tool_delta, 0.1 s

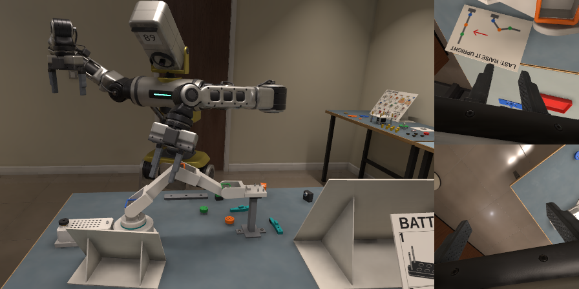R -526 131 1050, 0 100 0, 96 0 -28, 110. L -124 281 662, -24 89 -38, 97 20 -14, 37. Base. Camera 513, 1 28 96, 100 -4 0

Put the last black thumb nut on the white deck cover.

R500500500500500500500 L500500500500500500500 B500500568
